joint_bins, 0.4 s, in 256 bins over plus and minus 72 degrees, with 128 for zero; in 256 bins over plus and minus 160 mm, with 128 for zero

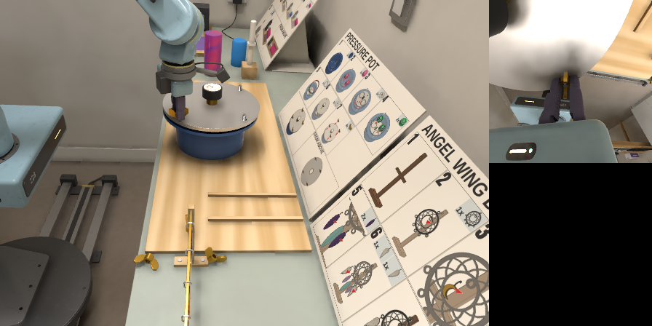R joints -7 25 -13 112 -6 51 132, 515 -23 133, 0 0 -100, 40 -91 0, 14. Torso joints 448. Base. Camera 565 -737 549, 11 79 -60, 99 -8 8

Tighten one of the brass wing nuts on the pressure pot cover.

126 128 126 128 129 129 135 0 128 128 128 128
